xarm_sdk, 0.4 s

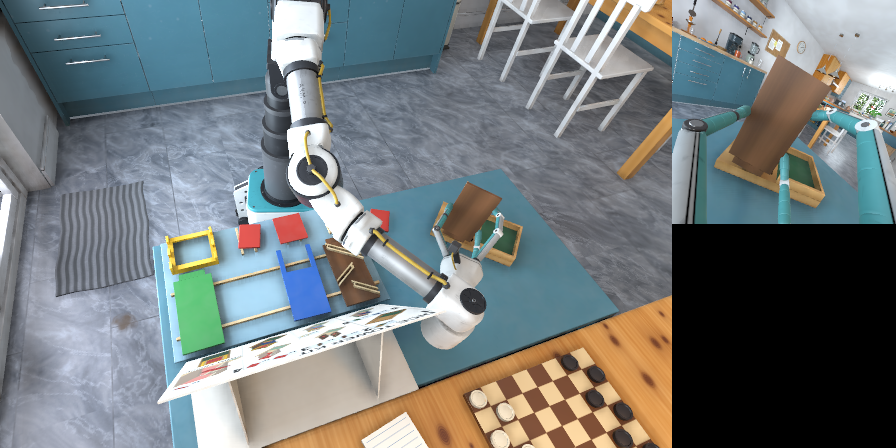R 445 -546 873, 47 88 -3, 88 -47 -8, 91, tips 0 -62 202, 41 23 199, -40 24 199. Base. Camera 30 -1106 1572, 10 61 -78, 99 -7 7
arm.set_servo_cartesian([445.4, -546.5, 873.3, -110.8, -85.3, -7.3])
arm.set_gripper_position(443)
arm.move_thumb(0.0, -62.1, 202.0)
arm.move_index(41.2, 23.4, 198.9)
arm.move_middle(-39.8, 24.0, 198.7)
base.move(0.0, 0.0, 0.0)

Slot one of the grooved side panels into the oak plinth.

arm.set_servo_cartesian([447.3, -540.7, 872.7, -118.1, -85.4, 0.6])
arm.set_gripper_position(373)
arm.move_thumb(0.0, -29.5, 200.4)
arm.move_index(29.6, 0.5, 195.3)
arm.move_middle(-28.6, 1.4, 195.2)
base.move(0.1, 0.0, 0.0)
